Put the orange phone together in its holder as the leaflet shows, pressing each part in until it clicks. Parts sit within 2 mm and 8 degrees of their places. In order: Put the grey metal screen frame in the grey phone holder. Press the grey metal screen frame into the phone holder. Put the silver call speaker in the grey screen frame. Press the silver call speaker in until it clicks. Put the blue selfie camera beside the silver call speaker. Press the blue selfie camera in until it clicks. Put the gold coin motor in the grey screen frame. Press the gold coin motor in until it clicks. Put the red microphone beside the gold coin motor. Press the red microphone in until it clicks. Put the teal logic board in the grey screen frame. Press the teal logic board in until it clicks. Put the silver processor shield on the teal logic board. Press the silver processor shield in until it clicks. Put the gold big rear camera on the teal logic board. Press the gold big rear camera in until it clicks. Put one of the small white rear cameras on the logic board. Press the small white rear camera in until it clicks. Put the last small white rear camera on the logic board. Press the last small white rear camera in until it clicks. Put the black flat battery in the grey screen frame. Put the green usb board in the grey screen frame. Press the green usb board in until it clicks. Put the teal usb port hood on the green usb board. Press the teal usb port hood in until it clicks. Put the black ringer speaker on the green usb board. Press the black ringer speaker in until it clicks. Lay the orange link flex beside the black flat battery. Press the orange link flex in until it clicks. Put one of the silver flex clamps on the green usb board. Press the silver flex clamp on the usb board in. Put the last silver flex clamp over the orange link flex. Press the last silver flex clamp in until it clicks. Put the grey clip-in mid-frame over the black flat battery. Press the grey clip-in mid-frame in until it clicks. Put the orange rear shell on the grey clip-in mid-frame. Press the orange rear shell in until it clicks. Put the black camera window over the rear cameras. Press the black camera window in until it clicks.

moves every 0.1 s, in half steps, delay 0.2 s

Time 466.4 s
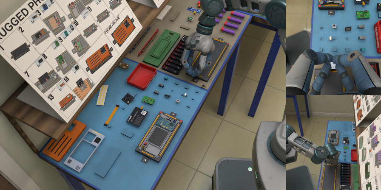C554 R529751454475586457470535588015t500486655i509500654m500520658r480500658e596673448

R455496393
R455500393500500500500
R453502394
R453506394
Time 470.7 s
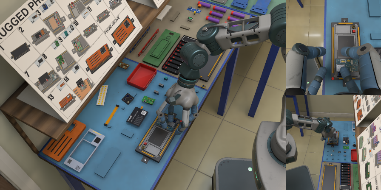C554 R510752396475587457470535589054t500463657i537500658m500537658r463500657e589666423

R500504500
R499502503
R501502502
R502502499
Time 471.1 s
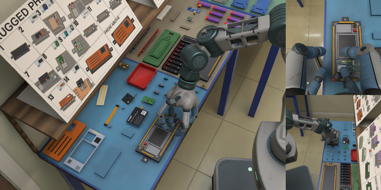C554 R510753396475587457470535589054t500463657i537500658m500536657r463500657e588667423

R501502497
R499502498
R499504498
R500506500
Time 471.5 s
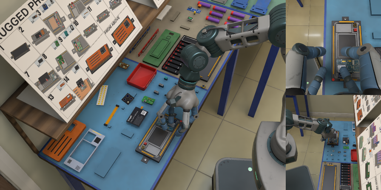C554 R510754396475587457470535589054t500463657i537500658m500536657r463500657e589667423

R500508500
R502510499m500502501
R502510499
R502508499m500504502
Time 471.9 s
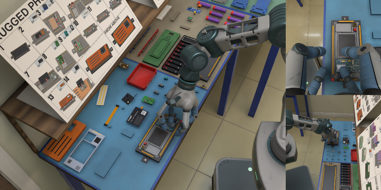C554 R510754397474587457469535589052t500463657i537500658m500534656r463500657e588667423

R498502501m500505502
R494496502m500506503
R493494505m500507503
R498492505m500506502
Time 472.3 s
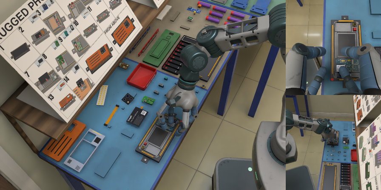C554 R509754397475587457469535589051t500463657i537500658m500533656r463500657e588667423

R502490504m500505501
R499486503m500502500
R483478505m500498499
R471474508m500497499
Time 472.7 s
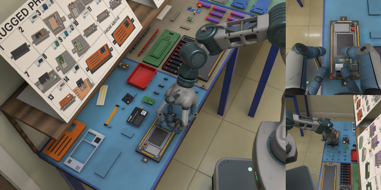C554 R509752398475587457470535589057t500463657i537500658m500540659r463500657e588667424

R479482507m500497499
R493494503
hold
hold
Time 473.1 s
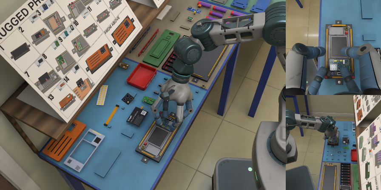C554 R505748399475587457470535588055t500463657i537500658m500537658r463500657e585667425

R515496520500502500500t500505500i493500500m500493500r506500500
R533490542500504500500t500511500i487500500m500487500r512500500
R550492568498506501500t500511500i487500500m500487500r512500500
R560498581500508500500t500511500i488500500m500488500r512500500
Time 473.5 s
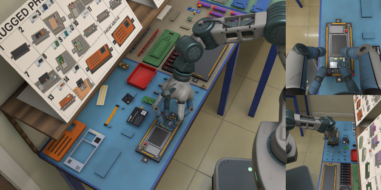C554 R507747402475587457470535589048t500466657i533500658m500534658r466500657e586667425

R567502587500508500500t500504500i494500500m500494500r505500500e555500518
R567504587500508500500t500504500i496500500m500496500r505500500e551504518
R568506589499508498500t500502499i496500498m500496498r503500498e545504520
R566508589499508498500t500506497i489500495m500489495r510500495
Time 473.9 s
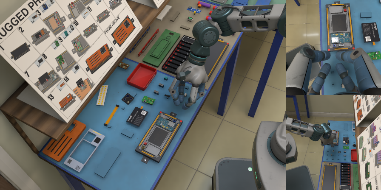C554 R520747419471586458476535590024t500477657i521500658m500521658r478500658e598665429

R565510587500508500500t500501500i496500499m500496499r503500499
R567512587501508497500t500504498i492500496m500492496r508500497
R567514587501508497500t500508497i488500494m500488494r512500495
R564516584500508500500t500500502i506500503m500506503r496500503
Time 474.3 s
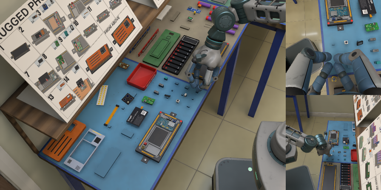C554 R535749439469586460481536592014t500481656i514500655m500514655r484500655e607666433

R550516568500506500500t500498501i502500501m500502501r498500501
R535512546499504498500t500495502i508500503m500508503r493500503
R516506522t500498501m500505502
R503502507502502499500r496500502
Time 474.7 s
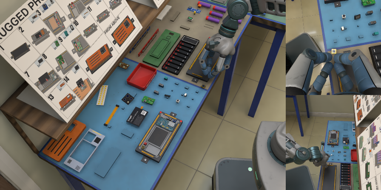C554 R547752455467586461486536592013t500483656i514500656m500514656r485500655e613668439

hold
hold
hold
hold
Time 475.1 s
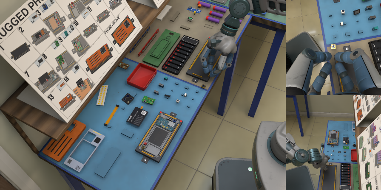C554 R549752457467587462487536593019t500481657i519500657m500519657r481500657e614668440

R478510473500498500500
R455522450e479506485
R457528451
R473526468
R487520486
